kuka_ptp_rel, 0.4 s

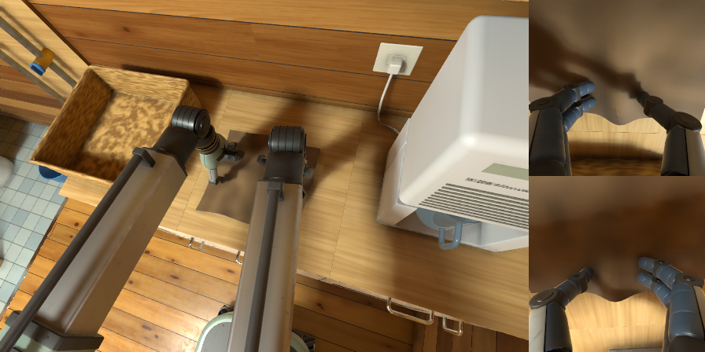R joints -10 80 267 0 -80 11, 718 -53 20, 1 0 -100, 100 -3 1, 58, tips 0 -39 145, 12 36 146, -12 36 146. L joints -2 80 262 0 -79 0, 723 148 19, 1 0 -100, -100 3 -1, 54, tips 0 35 145, 12 -37 146, -12 -36 147. Torso joints 672. Camera 494 -148 705, 31 24 -92, 29 -94 -15

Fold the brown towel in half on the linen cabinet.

R: GRIP(7.1)
R: SET_thumb({thumb_x 0.0, thumb_y 24.5, thumb_z -6.2})
R: SET_index({index_x 0.0, index_y -20.5, index_z -4.1})
R: SET_middle({middle_x 0.0, middle_y -20.9, middle_z -4.2})
L: PTP_REL {A1 -0.02, A2 0.01, A3 0.5, A4 0.05, A5 -0.25, A6 -0.03}
L: GRIP(48.7)
L: SET_thumb({thumb_x 0.0, thumb_y -4.1, thumb_z 0.1})
